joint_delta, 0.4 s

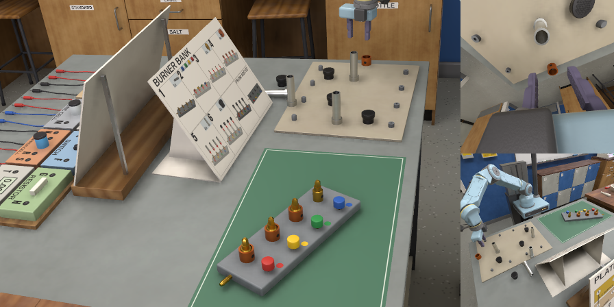R joints 64 53 33 62 -52 85 -130, 484 -492 136, 0 0 -100, 95 -31 0, 44. Torso joints 518. Base. Camera 261 1320 860, 31 -80 -52, -95 -30 -11

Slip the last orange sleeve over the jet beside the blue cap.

R487611473291458599279500
